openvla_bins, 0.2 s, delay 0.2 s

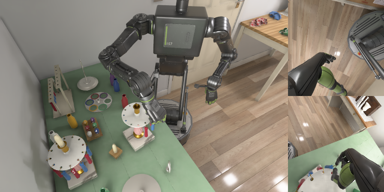R 43 106 796, -19 56 80, 81 55 -19, 4, tips 18 33 107, 18 58 108, 6 45 63, -10 42 56, -22 41 51. L 467 -9 1283, 18 -13 98, -12 -99 -11, 96, tips 15 12 123, 21 -106 124, 4 -106 125, -13 -107 122, -28 -104 102. Base. Camera 1630, -1 -69 -73

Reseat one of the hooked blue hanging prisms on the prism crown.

131 129 128 128 122 121 0 128 128 128 128 128 128 128 128 128 128 128 128 128 128 128 128 128 128 128 128 128 255 128 128 128 128 128 128 128 128 128 128 128 128 128 128 128 128 128 128
